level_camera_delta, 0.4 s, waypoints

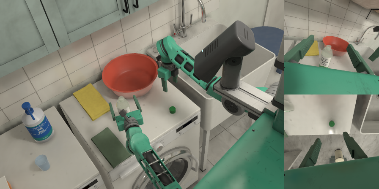R 10 1080 1048, 0 100 0, 67 0 75, 68. L -212 1024 912, -29 0 96, 96 0 29, 104. Base. Camera 1285, -9 73 68, 99 12 0

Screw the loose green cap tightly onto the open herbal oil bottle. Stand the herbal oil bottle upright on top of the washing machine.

R500601500 L500599500
